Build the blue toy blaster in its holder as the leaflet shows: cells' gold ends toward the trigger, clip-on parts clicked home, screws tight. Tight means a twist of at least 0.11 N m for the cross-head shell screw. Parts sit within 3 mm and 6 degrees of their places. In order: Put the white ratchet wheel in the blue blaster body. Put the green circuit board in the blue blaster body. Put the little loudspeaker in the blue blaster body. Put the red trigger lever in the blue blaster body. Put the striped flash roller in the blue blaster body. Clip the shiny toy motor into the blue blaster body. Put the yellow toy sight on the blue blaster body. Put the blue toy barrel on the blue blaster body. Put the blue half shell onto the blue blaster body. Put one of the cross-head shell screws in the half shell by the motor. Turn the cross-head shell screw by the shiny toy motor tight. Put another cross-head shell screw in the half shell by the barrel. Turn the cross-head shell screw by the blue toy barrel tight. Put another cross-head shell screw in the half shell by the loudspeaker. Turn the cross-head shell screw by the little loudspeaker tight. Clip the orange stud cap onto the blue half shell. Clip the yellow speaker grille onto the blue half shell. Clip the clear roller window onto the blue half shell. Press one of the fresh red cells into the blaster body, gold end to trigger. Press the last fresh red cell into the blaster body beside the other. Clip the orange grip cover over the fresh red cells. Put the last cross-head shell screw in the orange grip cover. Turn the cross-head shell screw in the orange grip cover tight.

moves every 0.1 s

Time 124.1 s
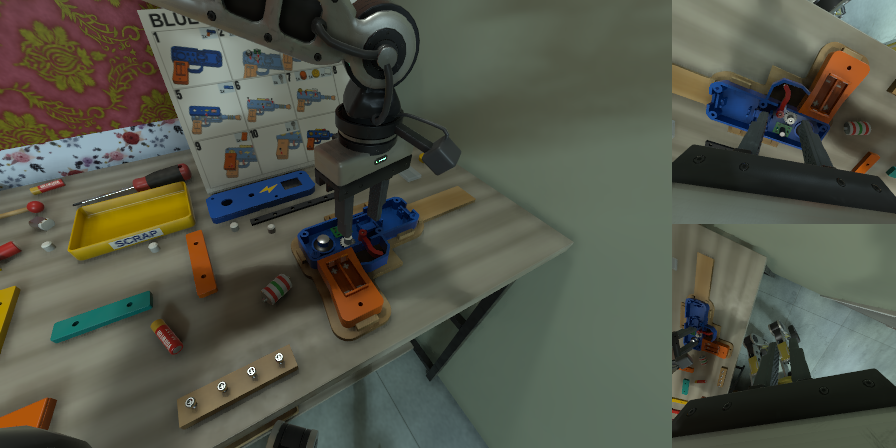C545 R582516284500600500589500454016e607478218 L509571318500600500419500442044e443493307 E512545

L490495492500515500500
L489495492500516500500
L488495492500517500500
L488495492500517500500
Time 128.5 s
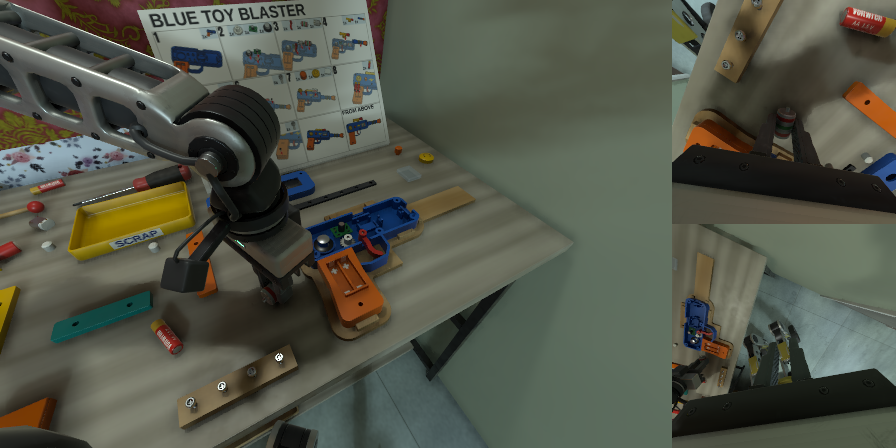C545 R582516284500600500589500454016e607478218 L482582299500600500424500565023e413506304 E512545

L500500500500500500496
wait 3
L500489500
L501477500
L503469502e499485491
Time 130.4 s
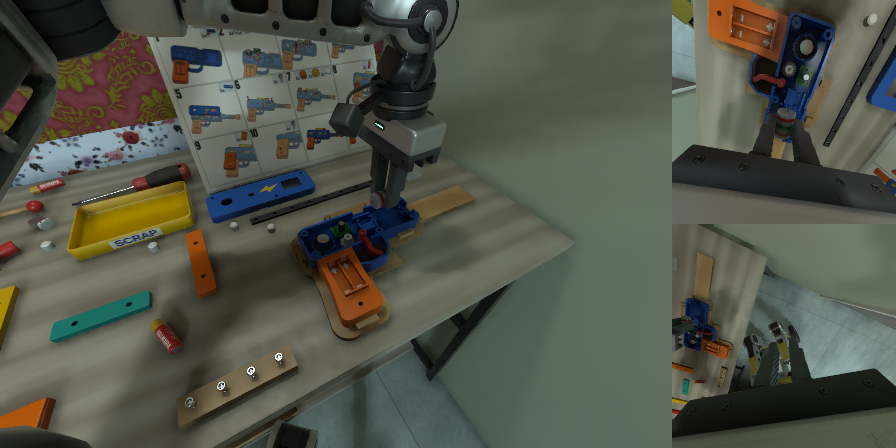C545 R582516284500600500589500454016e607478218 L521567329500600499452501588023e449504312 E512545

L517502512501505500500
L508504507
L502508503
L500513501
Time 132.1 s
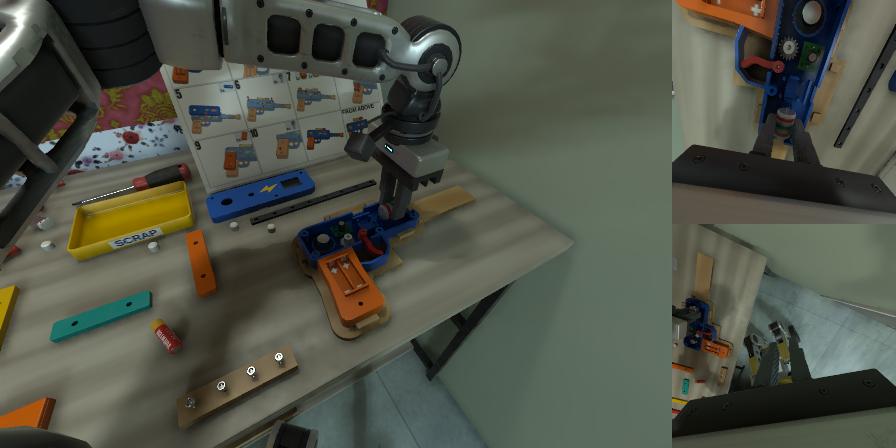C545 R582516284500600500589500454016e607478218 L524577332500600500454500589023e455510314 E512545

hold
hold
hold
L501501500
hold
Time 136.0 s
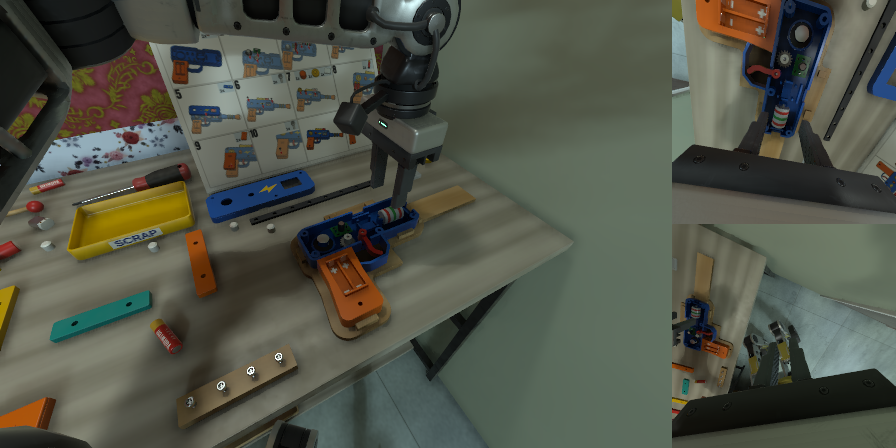C545 R582516284500600500589500454016e607478219 L519567331500600500452500588044e451506313 E512545

L461491494499493500500e462489495
L458494494500493500500
L457496494500493500500
L456496495500492501500
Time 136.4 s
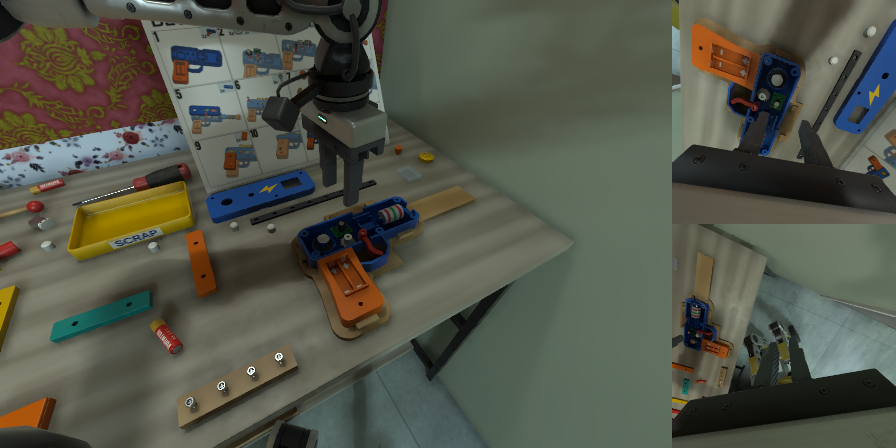C545 R582516284500600500589500454016e607478219 L500565328501600500443500582044e433502310 E512545

L456496494500492501500
L456497493499492500500
L456497494499492500500
L456496494500493501500e462502480
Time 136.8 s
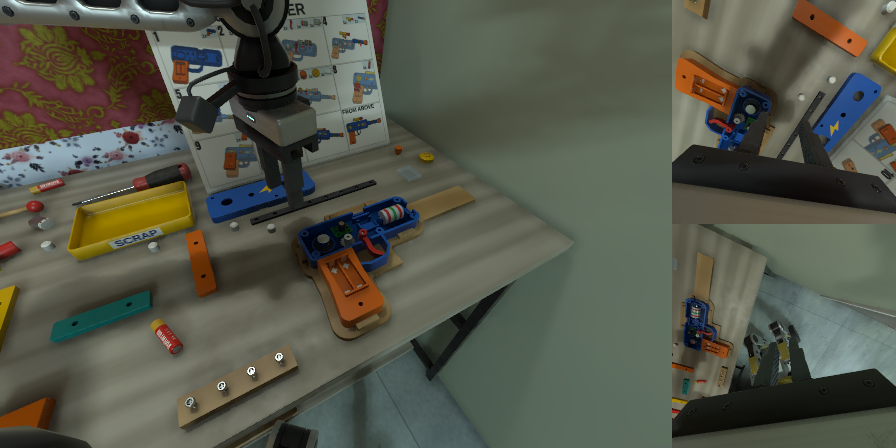C545 R582516284500600500589500454016e607478218 L481563325501600500433500575044e415504304 E512545

L456495494500493501500e463503477
L455495494499492500500e463508476
L455495495499492500500
L455494495500493501500
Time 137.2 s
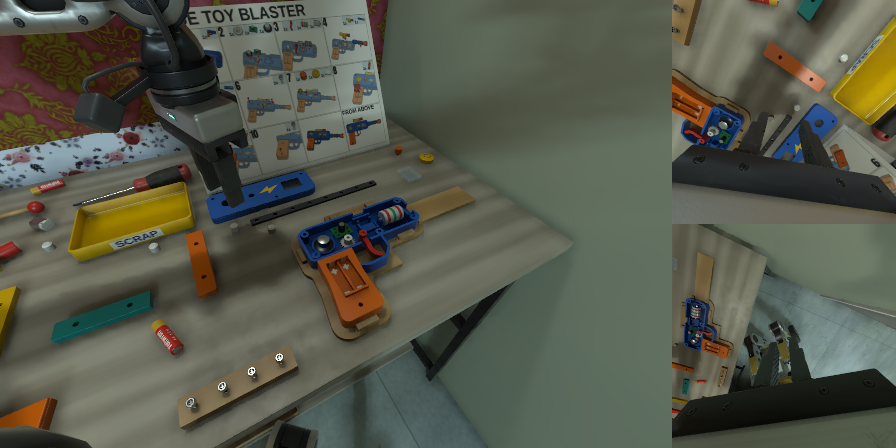C545 R582516284500600500589500454016e607478218 L461561323501600500425501566044e398507293 E512545

L456496496500493501500
L456498498500492501500
L456500501500491501500
L455502503500491500500
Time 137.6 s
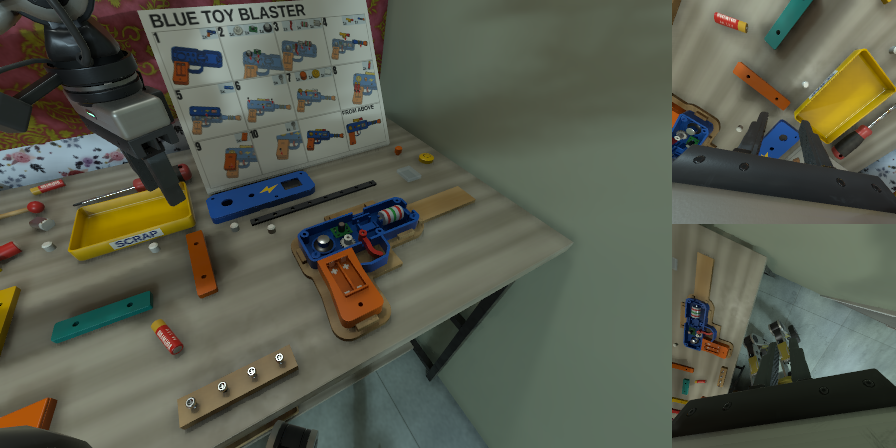C545 R582516284500600500589500454016e607478218 L442560322500600500417500556044e386516281 E512545

L455503504500492500500
L456503505500492501500
L456503505500491501500
L456503505500491501500
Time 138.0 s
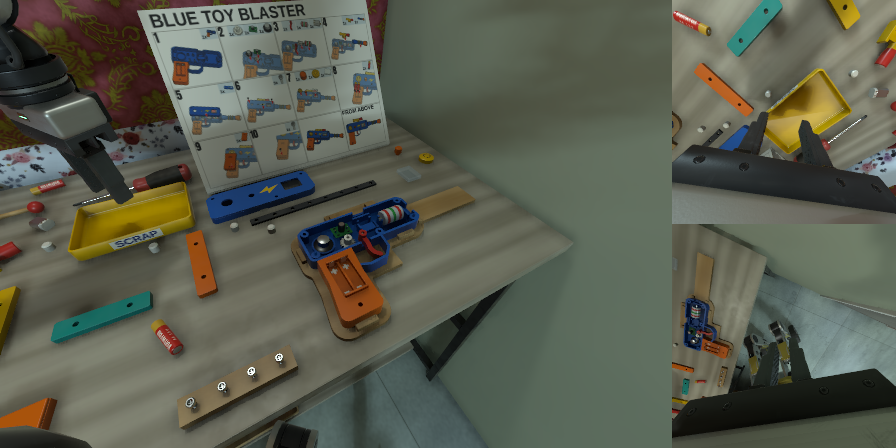C545 R582516284500600500589500454016e607478218 L422562324500600500411500545044e379525271 E512545

L456502505500492501500
L456502505500492500500
L456503505500491500500
L457504505500491501500
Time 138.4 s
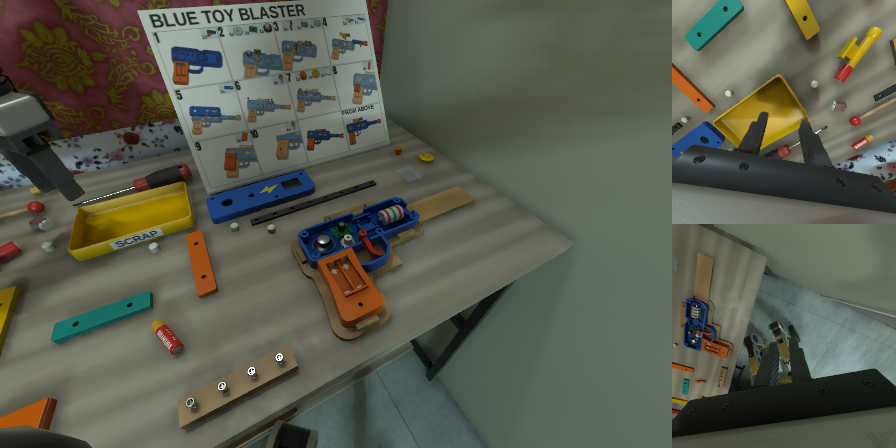C545 R582516284500600500589500454016e607478218 L402563326501600500405501533044e376531264 E512545

L458507504500492501500
L459510505500492501500
L461517507500492500500
L466523507500493500500e499507497
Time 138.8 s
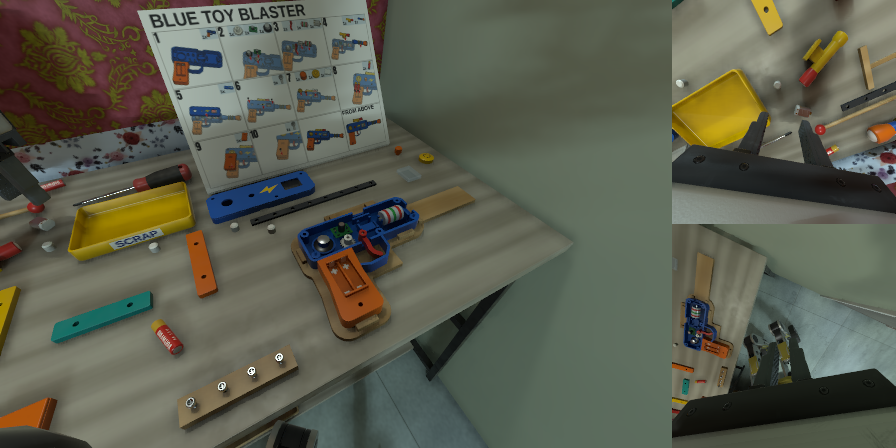C545 R582516284500600500589500454016e607478218 L385569329501600500402501521044e375533260 E512545

L475521506500495501500e500506498
L484514504
L493507502501499501500
hold
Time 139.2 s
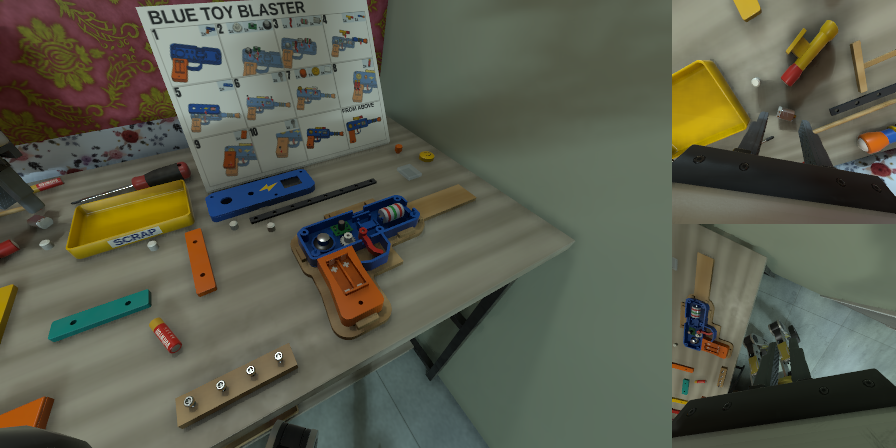C545 R582515284500600500589500454016e607477219 L379573330500600500402500517044e375534260 E512545

L500500500500500500500
hold
hold
L500502500500501500500
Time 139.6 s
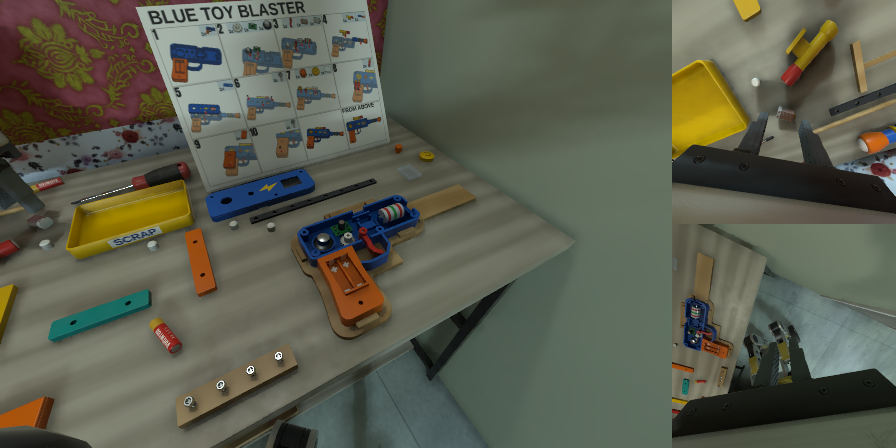C545 R582515284500600500589500454016e607478219 L379573330500600500402500518044e375534260 E512545

L500505501500502500500
L499507501500503500500
L499508501500503500500
L499509501500503500500
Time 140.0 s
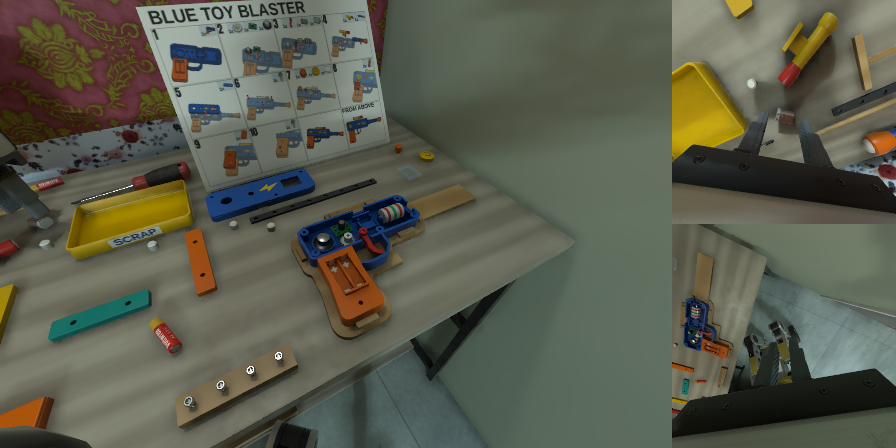C545 R582515284500600500589500454016e607478219 L378577331500600500402500522044e375534260 E512545

L499509501500502500500
L499509501500501500500
L500508500
L500506500
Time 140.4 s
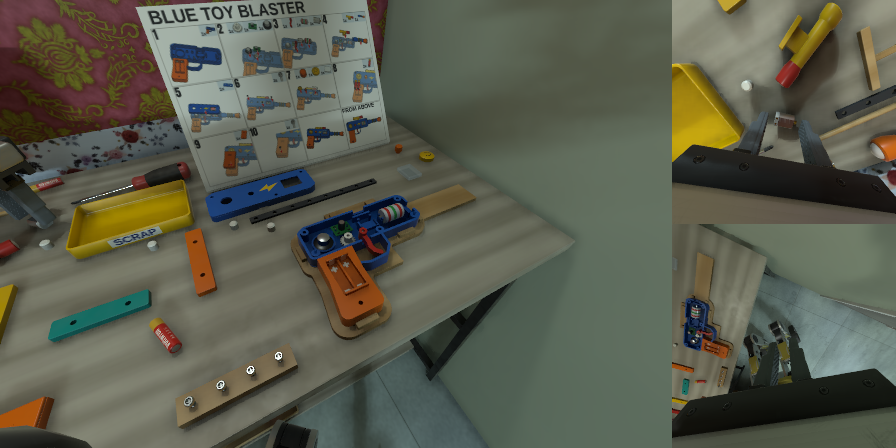C545 R582515284500600500589500454016e607478219 L378580331500600500403500523044e375534260 E512545

L500504500
L500502500
hold
hold
L500500500500500500495
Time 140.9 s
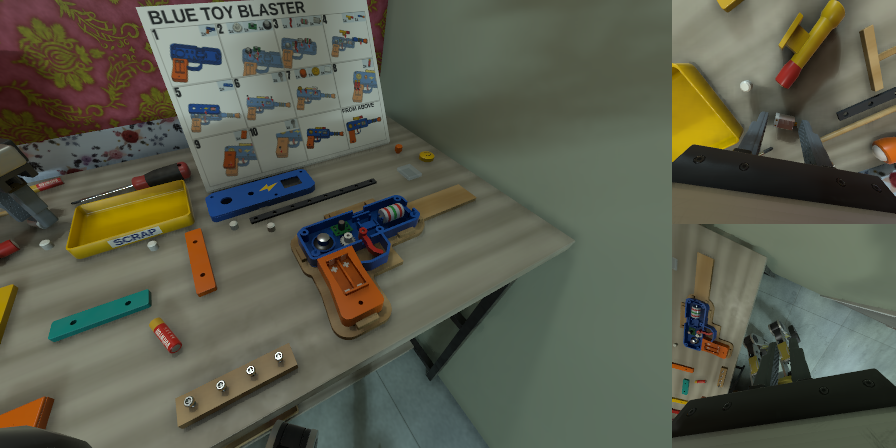C545 R582515284500600500589500454016e607478219 L378581331500600500403500523044e375535259 E512545

hold
L500500500500500500495
L500500500500500500495
L500500500500500500495
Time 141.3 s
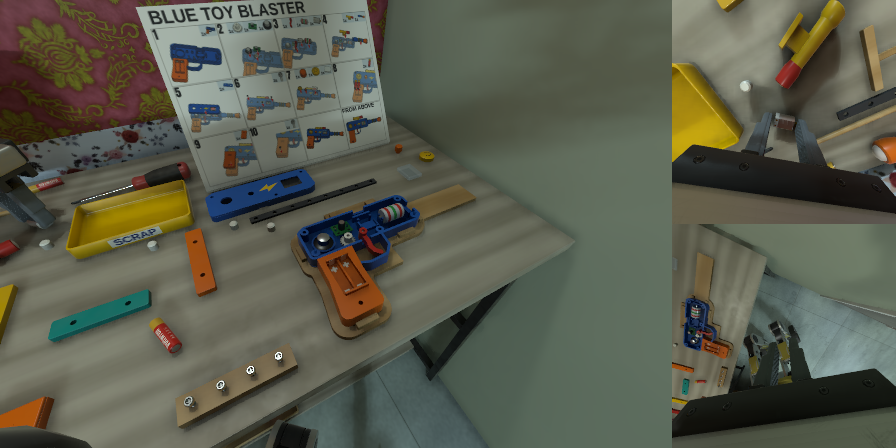C545 R582515284500600500589500454016e607478219 L378581331500600500403500523032e375535259 E512545

L500500500500500500495
L500500500500500500495
L500500500500500500495
L500500500500500500495
hold
hold
L500500500500500500495
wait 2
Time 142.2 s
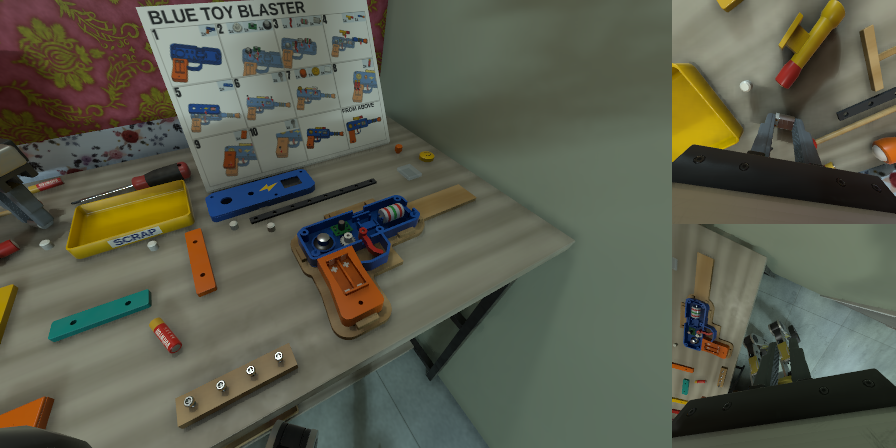C545 R582515284500600500589500454016e607478219 L378581331500600500403500523025e375535259 E512545

L500494500
L500487501
L500479501
L502474500500501500500
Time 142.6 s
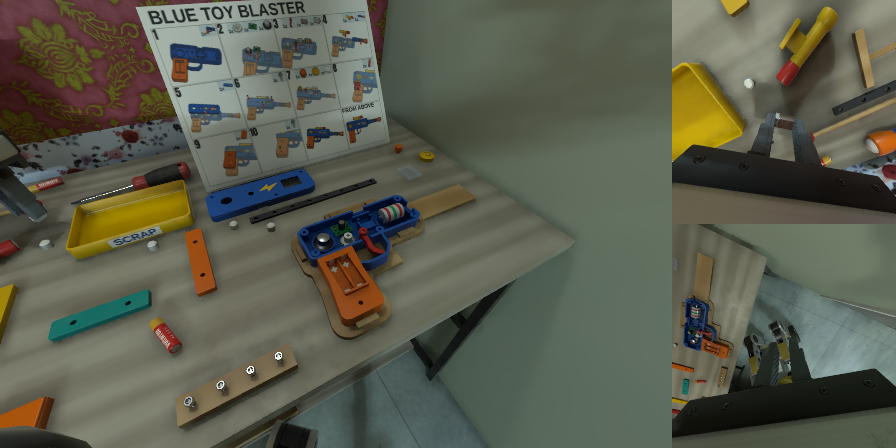C545 R582515284500600500589500454016e607478219 L378576331500600500403500523025e375534260 E512545

L508472499500503500500
L516474496500507500500
L525483495500511500500
L533493494500515500500
